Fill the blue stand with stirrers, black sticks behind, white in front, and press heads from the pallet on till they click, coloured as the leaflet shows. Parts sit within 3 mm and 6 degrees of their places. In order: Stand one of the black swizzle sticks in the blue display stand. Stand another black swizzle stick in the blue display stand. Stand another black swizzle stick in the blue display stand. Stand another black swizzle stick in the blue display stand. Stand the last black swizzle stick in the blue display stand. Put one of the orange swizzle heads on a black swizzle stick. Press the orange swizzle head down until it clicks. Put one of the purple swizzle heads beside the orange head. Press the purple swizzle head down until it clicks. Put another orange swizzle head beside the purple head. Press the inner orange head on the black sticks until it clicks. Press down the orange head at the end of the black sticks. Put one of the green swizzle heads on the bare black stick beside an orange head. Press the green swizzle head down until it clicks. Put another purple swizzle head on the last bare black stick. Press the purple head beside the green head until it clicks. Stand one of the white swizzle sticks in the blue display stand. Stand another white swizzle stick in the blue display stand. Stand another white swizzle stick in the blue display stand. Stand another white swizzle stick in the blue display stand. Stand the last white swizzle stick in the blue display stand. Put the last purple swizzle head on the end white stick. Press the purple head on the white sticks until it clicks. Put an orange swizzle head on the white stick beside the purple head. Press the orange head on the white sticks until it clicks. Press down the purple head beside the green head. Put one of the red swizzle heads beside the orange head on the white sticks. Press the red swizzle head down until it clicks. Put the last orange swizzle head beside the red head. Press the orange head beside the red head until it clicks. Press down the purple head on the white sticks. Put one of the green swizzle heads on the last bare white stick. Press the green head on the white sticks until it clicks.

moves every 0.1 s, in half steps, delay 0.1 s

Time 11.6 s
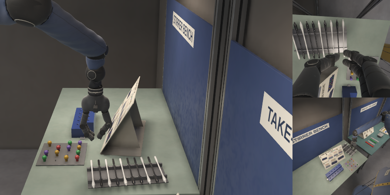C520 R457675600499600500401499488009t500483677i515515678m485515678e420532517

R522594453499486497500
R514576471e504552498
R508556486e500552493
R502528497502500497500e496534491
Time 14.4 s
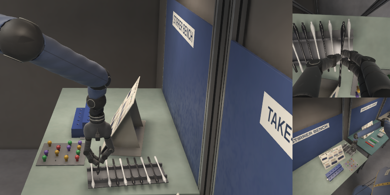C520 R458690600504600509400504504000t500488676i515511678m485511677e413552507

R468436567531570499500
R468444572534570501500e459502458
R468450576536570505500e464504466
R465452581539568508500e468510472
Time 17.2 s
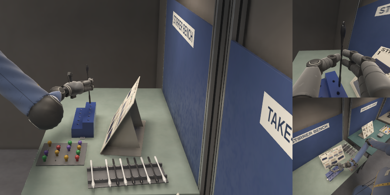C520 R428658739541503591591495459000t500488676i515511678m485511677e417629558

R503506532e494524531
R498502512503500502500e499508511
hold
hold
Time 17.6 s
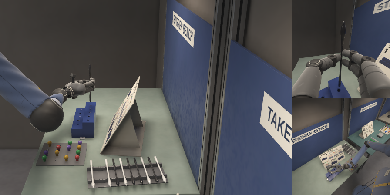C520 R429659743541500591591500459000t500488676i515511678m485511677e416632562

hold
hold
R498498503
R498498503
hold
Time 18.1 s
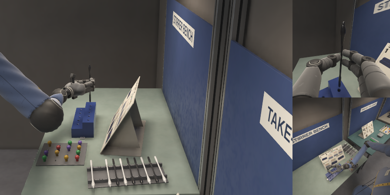C520 R429659744541500591591500459000t500488676i515511678m485511677e416632563

hold
R499514502502500501500
R498530503
R498532503503500499500
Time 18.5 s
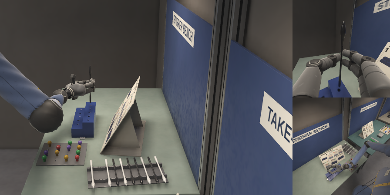C520 R429662744541500591591501459000t500488676i515511678m485511677e415634563

R497524501e494508506
R496526500
R497532501
R497538501
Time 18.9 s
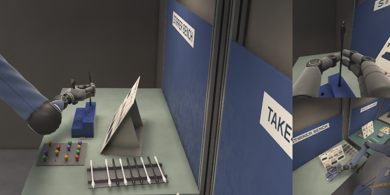C520 R429669744541499591591501459000t500488676i515511677m485511678e413636564

R499538502e492512507
R499530502
R496520502
R496510500
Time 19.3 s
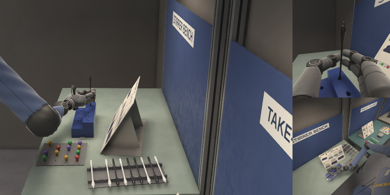C520 R429675744541499591591501459000t500488676i515511678m485511677e411639566

hold
R497500501
hold
Rt500511495i500490496m500490496
Rt500504499i500497499m500496499
Rt500499500i500501500m500501500
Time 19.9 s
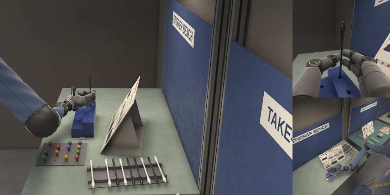C520 R429676744541499591591501459001t500488676i515511678m485511678e411639566

Rt500498500i500502500m500502500
Rt500497500i500503500m500503500
Rt500496500i500504500m500504500
Rt500495500i500504500m500504500
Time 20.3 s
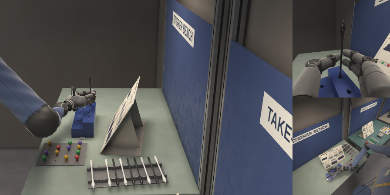C520 R429676744541499591591501459007t500485677i515514678m485514678e411639566

hold
Ri500502500
Rm500501500
R497498498
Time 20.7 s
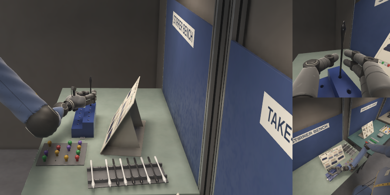C520 R429676744541499591591501459014t500481677i515518678m485517678e411639566

R490498481498500499500
R482498460496500495500t500503500i500497500m500497500
R483496433484500484500t500504498i500497499m500497499e508464438
R489494415469498470500t500502500i500498500m500498500e520438421
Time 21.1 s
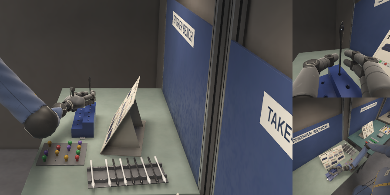C520 R427676738541500591591497459012t500482676i515517678m485516678e411636558

R500490408455496458500t500505499i500497499m500497499e529414413
R505490406445492450500t500500501i500500501m500500501e529402413
R510488409445486448500t500503499i500497499m500497499e528392415
R515488409443482447500t500498501i500501501m500501501e523388416
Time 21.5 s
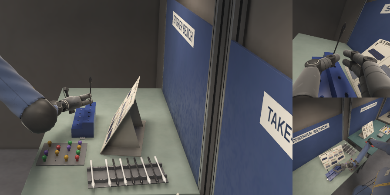C520 R427675718541518589585457469007t500485676i515515678m485515678e416618541

R520488408444480449500e516386419
R523486403443476451500e510380418
R526486402444472452500e503378419
R530486400443468454500e494382423
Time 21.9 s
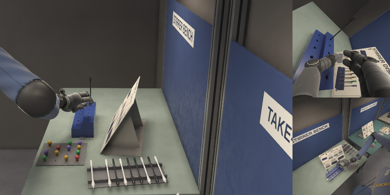C520 R431674698539538584565424504009t500484677i515515678m485515678e418595525

R535488398444466457500e487386426
R537488399446464458500e482396435
R540490398447460460500e477402439
R541490397447456463500e473412446
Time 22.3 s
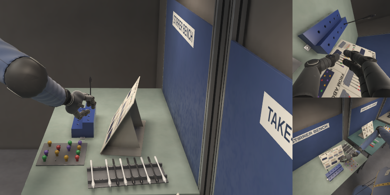C520 R438672677535556575532418547009t500484677i515515678m485515678e414575511

R543492396448454466500e472424452
R545494397450452467500e476430461
R547496402451450469500
R548498403452446470500
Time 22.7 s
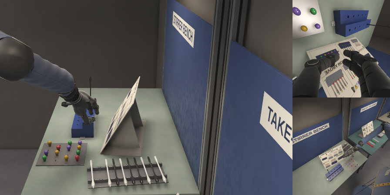C520 R447672655529572563492436577009t500484677i515515678m485515678e409561502

R550500404453444473500
R549504406454442476500e500462500
R548508408454440480500
R548512412455438481500
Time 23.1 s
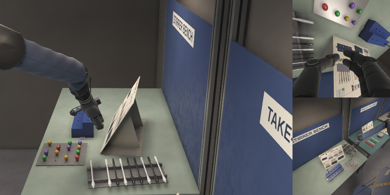C520 R457673635521585548449467580009t500484677i515515678m485515678e407553500

R546516416456434484500
R543520421457434487500e533474535
R542524427459432491500e541474544
R540528433460430493500e546480552
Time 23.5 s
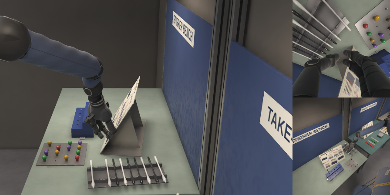C520 R466678616513595530415495552009t500484677i515515678m485515678e412548505

R536538438462430499500e551486559
R534544441465430501500e551502564
R533552447468436503500e547520559
R524562454474446506500
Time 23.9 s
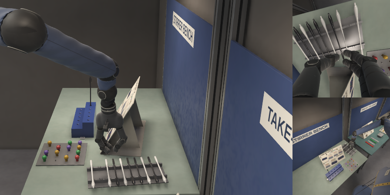C520 R474687602504599510400503504009t500484677i515515678m485515678e421548516

R514562471482464503500
R508548486490482501500
R501528494496494500500
R498506499
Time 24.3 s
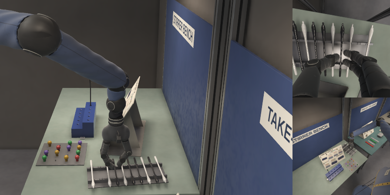C520 R477699597500600500402500482009t500484677i515515678m485515678e426552523

hold
hold
hold
hold
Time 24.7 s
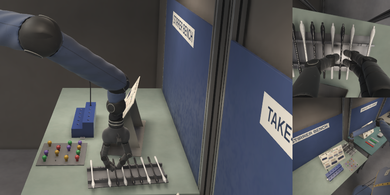C520 R477700597500600500402500482009t500484677i515515678m485515678e426552523

hold
R500496500
hold
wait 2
R496512500
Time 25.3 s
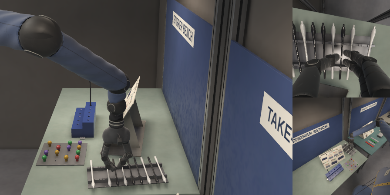C520 R477700596500600500402500482009t500484677i515515678m485515678e426552523

R494526499
R496530500
R497522501
R497514501
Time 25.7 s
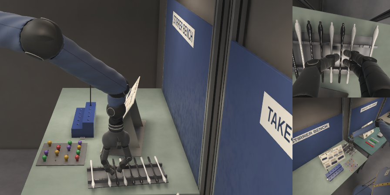C520 R477705596500600500402500482009t500484677i515515678m485515678e427556524

R497506501
hold
Rt500504500i500495500m500495500
Rt500505500i500495500e498512499
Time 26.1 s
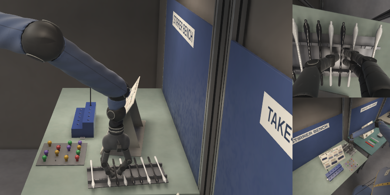C520 R477707596500600500402500482007t500485677i515514678m485514678e427556524

R497498501t500505500i500494500m500494500
Rt500501499i500498499m500498499
Rt500507496i500494497m500494497
Rt500514493i500490495m500490495
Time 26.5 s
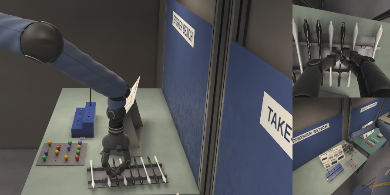C520 R477707596500600500402500482002t500486677i515511678m485511678e426557524

R497494501t500518491i500487494m500487494
R497474501t500517492
R495452504501504498500
R486428508506520497500
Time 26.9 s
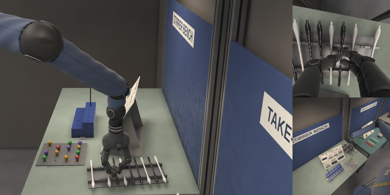C520 R477703596501600500402501483000t500488676i515511678m485510678e425555522

R477416517515540495500
R469416522524556495500
R463426529530566496500e436492422
R460436537535572499500
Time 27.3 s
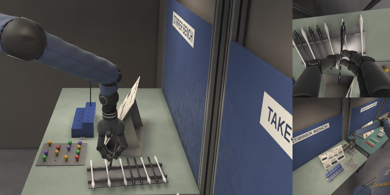C520 R471686601507599514402504520000t500488676i515511678m485510678e414552507

R461444544536572502500
R458448550537570507500
R454448557540570511500
R450452563542568515500
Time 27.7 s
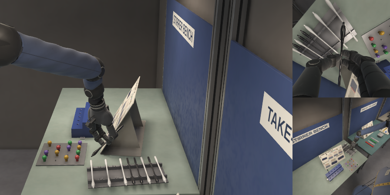C520 R463675611516593533425490565000t500488676i515511678m485510678e402554495

R449456570544566516500e456504464
R449460577545562519500
R449462581545560521500
R449468586546558524500
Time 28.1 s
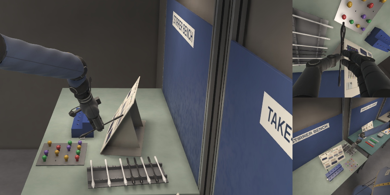C520 R453667627524583551464459584000t500488676i515511678m485510678e395555490

R450470591547554527500
R450474596549552531500
R450476600551550532500e510528510
R451480601550548533500e522532522
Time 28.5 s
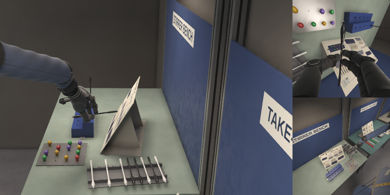C520 R444661647531569565507430571000t500488676i515511678m485510678e397560492

R454482605551544536500e532538532
R457486607552540539500
R459488608553538540500
R462492607555536541500
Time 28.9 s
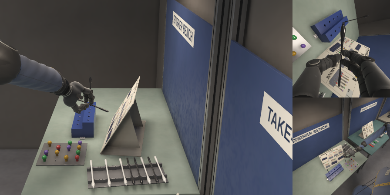C520 R436657669535553577546418535000t500488676i515511678m485510678e405570501

R463494608556534543500e541584565
R468498608555530545500e541590577
R471500610557526546500e534602582
R476502606558522547500e521612584
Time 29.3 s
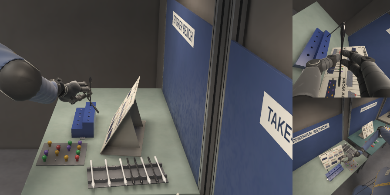C520 R430656691539534586574434492000t500488676i515511678m485510678e414588517

R480504604557520549500e513614586
R484506604559516550500e507614592
R488510606557514549500e502614598
R495512605551510543500e498604596
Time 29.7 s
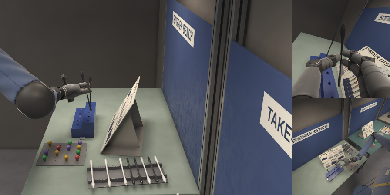C520 R428657713541512590589474463000t500488676i515511678m485510678e417610536

R502514600542506535500e496588592
R506514582528502523500e498562575
R509512561515502513500
R504508532
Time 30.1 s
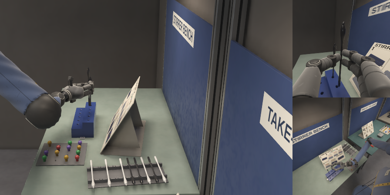C520 R430659730542500591591499458000t500488676i515511678m485510678e417624552

hold
R497500501
hold
hold
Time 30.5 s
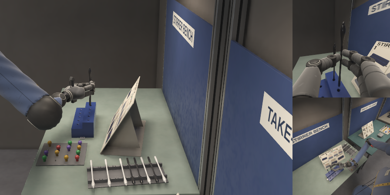C520 R430660731542500591591500458000t500488676i515511678m485510678e417625553

hold
R495510504501500498500
R495522504
R496526502
R497522501
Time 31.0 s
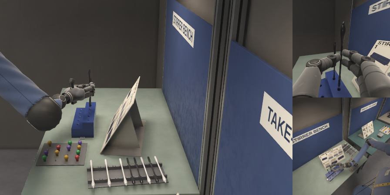C520 R430663732542499591591500458000t500488676i515511678m485510678e416627554

R497528501e497506505
R496534502
R496536502
R496538500
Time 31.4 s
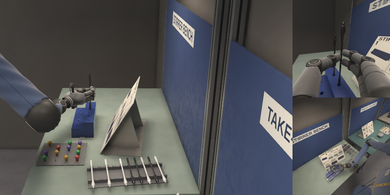C520 R430670732542499591591500458000t500488676i515511678m485510678e414630556

R497530501
R497522501
hold
hold
